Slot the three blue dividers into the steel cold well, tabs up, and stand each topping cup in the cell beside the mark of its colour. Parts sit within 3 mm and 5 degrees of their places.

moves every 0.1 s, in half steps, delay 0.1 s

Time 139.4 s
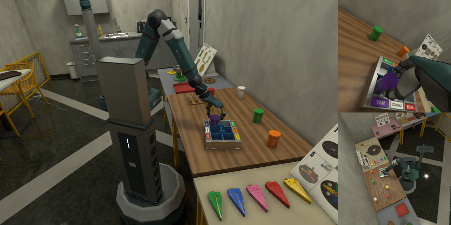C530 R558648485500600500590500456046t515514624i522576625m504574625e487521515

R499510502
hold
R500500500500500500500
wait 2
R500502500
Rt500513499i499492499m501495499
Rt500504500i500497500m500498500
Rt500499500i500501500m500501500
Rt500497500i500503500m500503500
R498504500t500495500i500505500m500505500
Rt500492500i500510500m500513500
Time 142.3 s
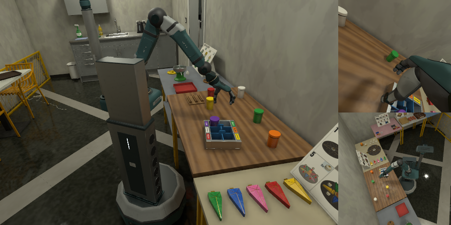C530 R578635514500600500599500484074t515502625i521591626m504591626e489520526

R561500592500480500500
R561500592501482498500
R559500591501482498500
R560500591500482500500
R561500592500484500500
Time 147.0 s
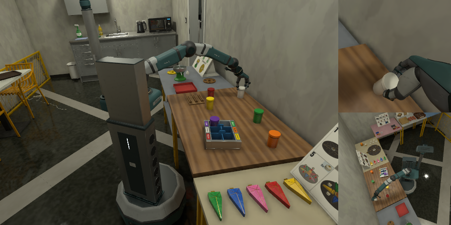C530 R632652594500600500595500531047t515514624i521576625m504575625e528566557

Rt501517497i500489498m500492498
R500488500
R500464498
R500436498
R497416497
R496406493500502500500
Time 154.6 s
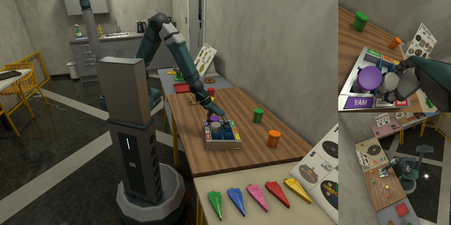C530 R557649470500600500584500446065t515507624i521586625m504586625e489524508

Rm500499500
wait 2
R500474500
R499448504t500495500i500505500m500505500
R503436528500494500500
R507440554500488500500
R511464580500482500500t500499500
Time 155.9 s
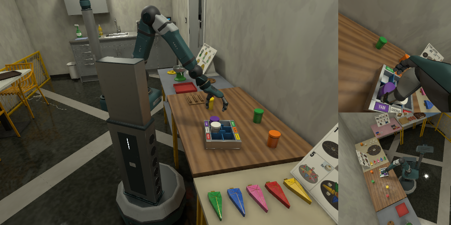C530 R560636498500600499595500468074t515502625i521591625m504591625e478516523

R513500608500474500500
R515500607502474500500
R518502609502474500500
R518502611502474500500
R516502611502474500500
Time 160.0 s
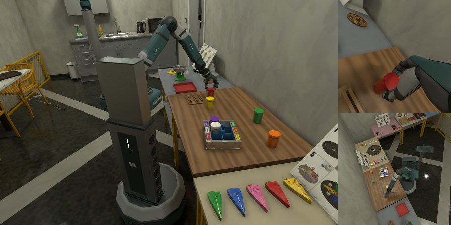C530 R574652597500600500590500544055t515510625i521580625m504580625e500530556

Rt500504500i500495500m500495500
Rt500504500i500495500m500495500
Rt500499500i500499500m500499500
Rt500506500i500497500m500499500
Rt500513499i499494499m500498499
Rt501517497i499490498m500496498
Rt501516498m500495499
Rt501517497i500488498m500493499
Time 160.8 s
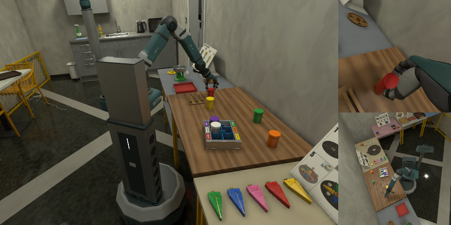C530 R574652597500600500590500544046t515515624i521576625m504576625e500531556

hold
hold
R500478500
R500452502
R500426502
R499412502
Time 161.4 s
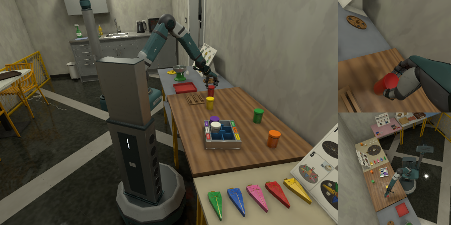C530 R574640597500600500590500544046t515515624i521575625m504576625e495526553

R497406495
R495412481500502500500
R493432454500508500500
R492454432500512502500
R490474414500516502500
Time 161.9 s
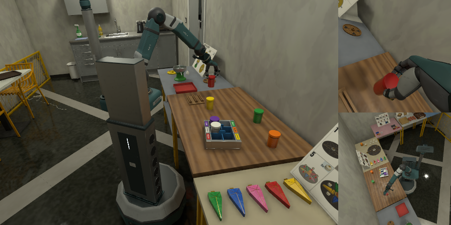C530 R572622586500600500592500538046t515515624i521575625m504576625e482518545

R488490406500518500500
R488498404498518500500
R490500404498518500500
R490502404498520500500
R488504404500520500500
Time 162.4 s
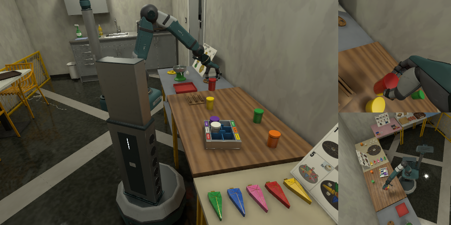C530 R569621564500600500597500523046t515515624i522575625m504576625e474514537

R488502404500522500500
R489500402498522500500
R491500399498522500500
R491500399498522500500
R491500401498524500500
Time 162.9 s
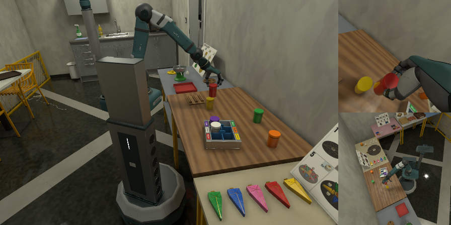C530 R566622539500600500600500503046t515515624i522575625m504576625e469513532

R491500401498524500500
R491500399498524500500
R488500398498524500500
R486498398498524500500
R487498400498524500500
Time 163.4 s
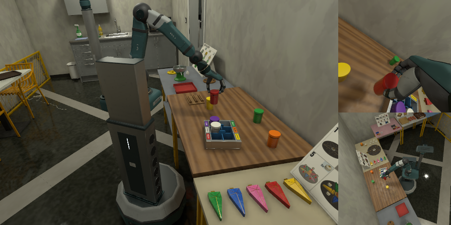C530 R563622514500600500598500481046t515515624i522575625m504576625e467513529

R489498402498524500500
R489500402498524500500
R489502400498522500500
R489502400498522500500
R487502400500522500500
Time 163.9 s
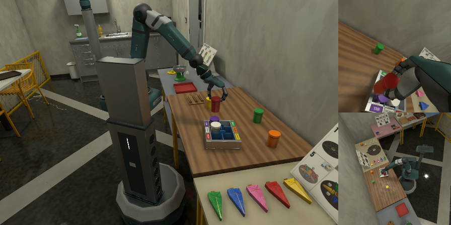C530 R560622490500600500592500460046t515515624i522575625m504576625e469513524

R485500401500522500500
R484500399498522500500
R484500399498520500500
R487502402498520500500
R487504409498518500500
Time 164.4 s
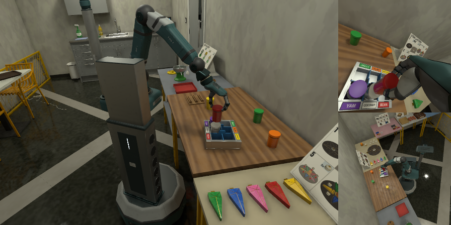C530 R557622465500600501582501443046t515515624i522575625m504576625e473515517

R489518435498512500500
R491530463498506499500
R496522484
hold
R497500497
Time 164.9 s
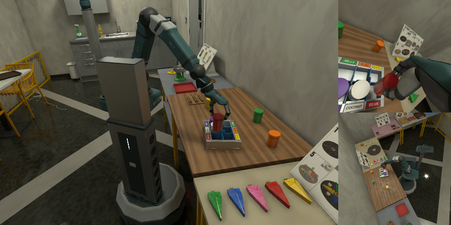C530 R555626456500600500579500438046t515515624i522575625m504576625e477517512

R498500499
hold
hold
R502510500
R504524499
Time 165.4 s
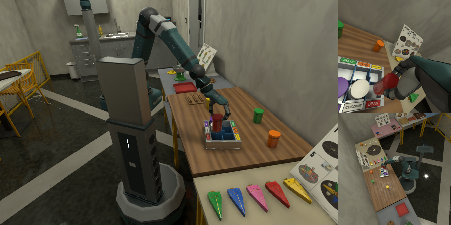C530 R555627455500600500579500438046t515515624i522575625m504576625e477518512

R504536499
R502542500
R500544500
R498546500
R498546500
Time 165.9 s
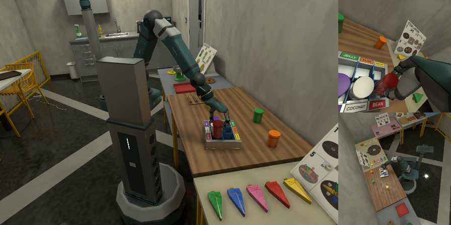C530 R556639455500600500579500438046t515515624i522575625m504576625e484521507

R500544500
R500536500t500516498i499489498m501493498
R500526500
R500512500
hold
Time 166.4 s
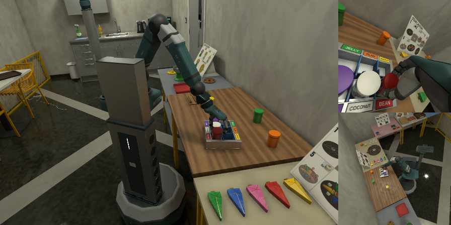C530 R556647455500600500579500438046t515514624i521575625m504575625e488525503

hold
R498502500
R499504502
R498504500
R498504500
hold
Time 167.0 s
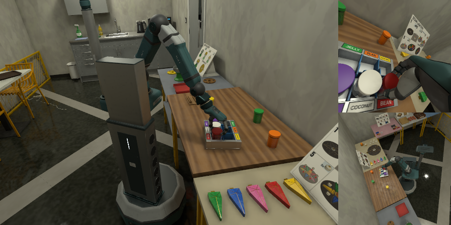C530 R555648455500600500579500438046t515514624i521575625m504575625e489525503

R500500500
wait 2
R500500500t501509499i499495499m500497499
Rt499500500i500499500m500499500
Rt500498500i500502500m500502500
Rt500496500i500504500m500504500
Rt500492500i500511500m500511500
hold
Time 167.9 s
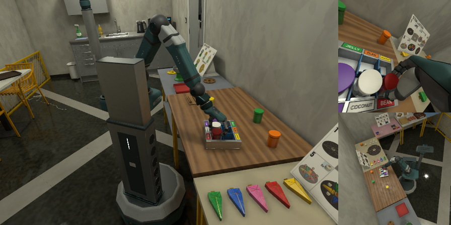C530 R555649455500600500579500438061t515508625i521583626m504583625e489525503

Rt500497500i500506500m500506500
Rt500501500
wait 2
R500476500
R502452501t500495500i500505500m500505500
R517438512502498500500
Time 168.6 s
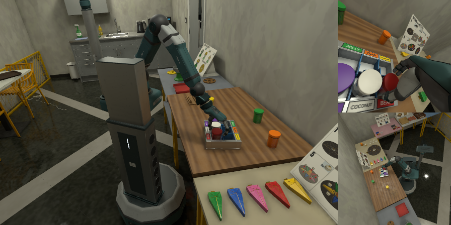C530 R556645455500600500579499438065t515507625i521587625m504587625e486523505

R539440524503498497500
R560462537505496495500
R574486550507494494500
R581498555507494494500
R581500557509496494500
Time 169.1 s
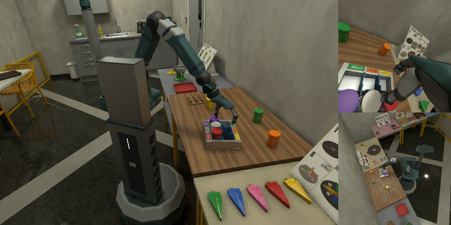C530 R569635464504600504581499442074t515502625i521591626m504591625e488523510

R579500557508496492500
R577502556506496492500
R579502555509496494500
R583500554509498494500
R581500555509498494500
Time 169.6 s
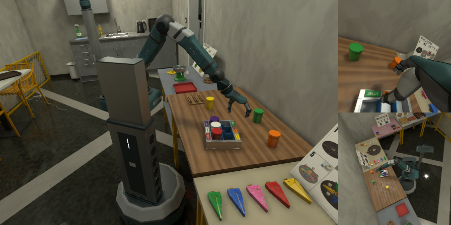C530 R593635480509599513583499444074t515502625i521591626m504591625e499528512

R579500555509498494500
R579500557509498494500
R582500559509500494500
R579502555509500494500
R578502551509500494500
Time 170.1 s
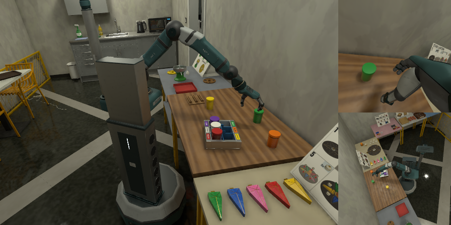C530 R615636495513597521584500445074t515502625i521591626m504591625e511537516

R573514548509502494500
R564526544507502494500
R537538528505500497500
R513542511501500498500
R500528502
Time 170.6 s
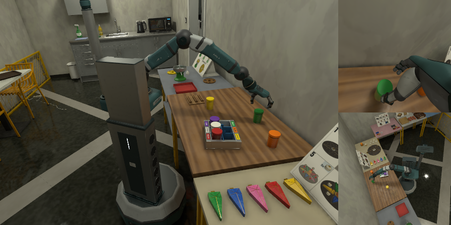C530 R628642504516595526583501445074t515502625i521591625m504591625e520547518

hold
hold
hold
hold
hold
R502508500
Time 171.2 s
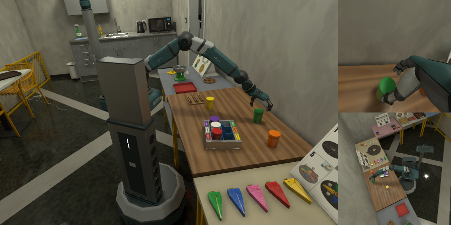C530 R628644504517595526583500445074t515502625i521591625m504591625e520548518

R502518501
R501526504
R501530504
R501524504
R501518504
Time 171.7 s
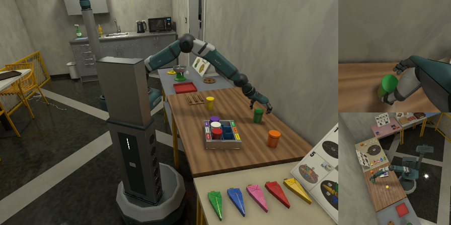C530 R629651505517595526583500445074t515502625i521591625m504591625e523551518

hold
R500502500
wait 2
Rt500504500i500495500m500495500
hold
Rt500504500m500495500
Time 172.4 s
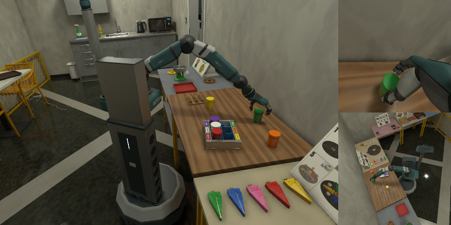C530 R629652505517595526583500445067t515505625i521587625m504587625e523552518

Rt500504500i500495500m500495500
Rt500504500m500495500
Rt500504500i500495500m500495500
Rt500504500i500495500m500495500
Rt500504500i500495500m500495500
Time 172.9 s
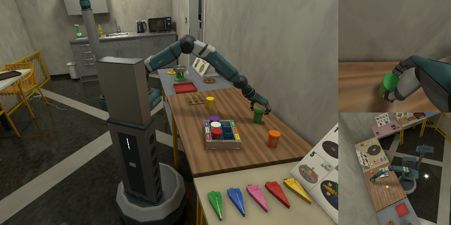C530 R629652505517595526583500445055t515510625i521581626m504580625e523552518

Rt500504500i500495500m500495500
Rt500504500i500495500m500495500
Rt500499500i500495500m501500500
Rt500504500i500498500m500499500
Rt501511499i500495499m500497499
Rt501518498i499492499m500495499
